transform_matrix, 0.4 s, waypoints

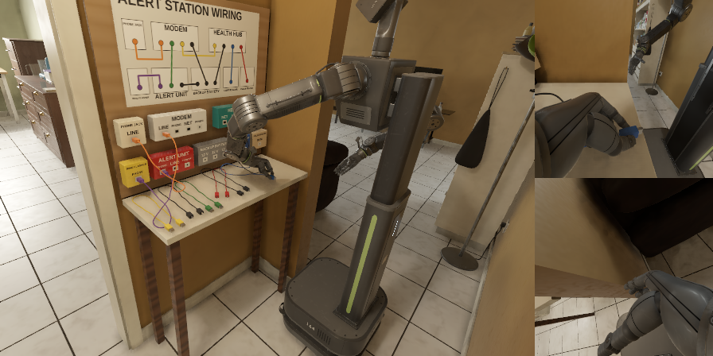R 209 -223 818, -3 94 -33, 70 -21 -68, 81, tips 13 -10 103, 18 89 104, 3 89 105, -11 90 102, -24 88 86. L 328 211 860, -67 -15 -73, -22 98 0, 2, tips 13 -28 104, 13 -48 105, 5 -37 59, -8 -34 53, -18 -33 48. Base. Camera -371 1056 1386, 58 -68 -44, -74 -67 7
right matrix: 0.711 0.703 -0.031 0.209 0.250 -0.211 0.945 -0.223 0.657 -0.679 -0.326 0.818; gripper: 0.081; thumb: 0.013 -0.010 0.103; index: 0.018 0.089 0.104; middle: 0.003 0.089 0.105; ring: -0.011 0.090 0.102; little: -0.024 0.088 0.086
left matrix: -0.712 -0.218 -0.667 0.328 -0.162 0.976 -0.146 0.211 0.683 0.004 -0.730 0.860; gripper: 0.002; thumb: 0.013 -0.028 0.104; index: 0.013 -0.048 0.105; middle: 0.005 -0.037 0.059; ring: -0.008 -0.034 0.053; little: -0.018 -0.033 0.048
base: 0.000 0.000 0.000

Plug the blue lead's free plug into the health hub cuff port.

right matrix: 0.712 0.701 -0.038 0.209 0.259 -0.212 0.942 -0.223 0.653 -0.681 -0.332 0.818
left matrix: -0.710 -0.218 -0.670 0.328 -0.161 0.976 -0.147 0.211 0.686 0.003 -0.728 0.863; gripper: 0.000; thumb: 0.014 -0.043 0.099; index: 0.016 -0.034 0.099; middle: 0.005 -0.037 0.054; ring: -0.008 -0.034 0.049; little: -0.017 -0.034 0.044
